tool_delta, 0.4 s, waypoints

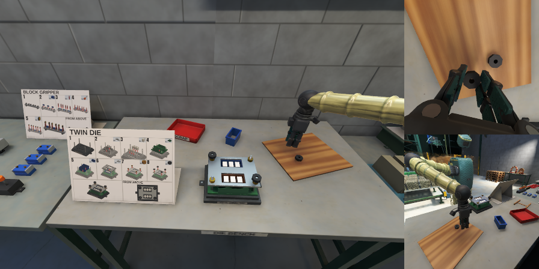R 459 578 682, -1 100 -1, -29 -1 -96, 31. Base. Camera 659, 0 62 79, 100 0 0

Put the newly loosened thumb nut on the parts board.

R509489544501500513489 B500500500
